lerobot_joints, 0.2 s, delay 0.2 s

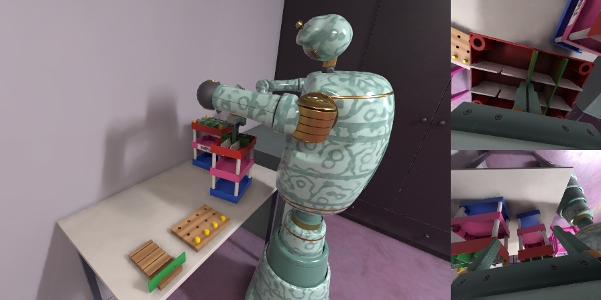R joints 86 82 -88 102 -90 90 -103, 398 -371 303, -1 50 -87, -100 -2 0, 110. L joints 99 0 -100 91 -115 96 62, 389 -70 286, 0 1 -100, 1 -100 -1, 2. Torso joints 400. Base. Camera 4 827 679, 39 -82 -42, -89 -45 4
{"right_j1.pos": 86.4, "right_j2.pos": 81.8, "right_j3.pos": -87.8, "right_j4.pos": 101.9, "right_j5.pos": -89.8, "right_j6.pos": 90.2, "right_j7.pos": -102.5, "right_grip.pos": 100, "left_j1.pos": 99.1, "left_j2.pos": 0.1, "left_j3.pos": -99.9, "left_j4.pos": 90.9, "left_j5.pos": -114.6, "left_j6.pos": 96.3, "left_j7.pos": 61.5, "left_grip.pos": 2, "t1.pos": 400.3, "forward.pos": 0.0, "left.pos": 0.0, "turn_left.pos": 0.0}

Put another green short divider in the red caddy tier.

{"right_j1.pos": 86.4, "right_j2.pos": 81.9, "right_j3.pos": -87.8, "right_j4.pos": 102.0, "right_j5.pos": -89.8, "right_j6.pos": 90.2, "right_j7.pos": -102.5, "right_grip.pos": 100, "left_j1.pos": 98.2, "left_j2.pos": 0.0, "left_j3.pos": -100.5, "left_j4.pos": 90.8, "left_j5.pos": -115.2, "left_j6.pos": 95.5, "left_j7.pos": 62.0, "left_grip.pos": 0, "t1.pos": 400.3, "forward.pos": 0.2, "left.pos": 0.1, "turn_left.pos": 0.0}
